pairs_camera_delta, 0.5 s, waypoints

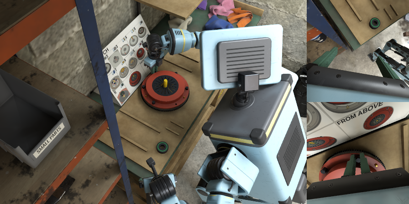R 4 -172 1541, 0 57 82, 65 -62 43, 14. L 11 305 1107, -9 12 99, 98 -16 11, 110. Base. Camera 1237, 0 -57 -82

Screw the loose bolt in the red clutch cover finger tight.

R: position x=+1 y=-1 z=+0 rotation rx=+0.0 ry=+9.9 rz=+14.2 grip=-14 | L: position x=+0 y=+0 z=+0 | base forward=+0 left=+0 turn_left=+0.0
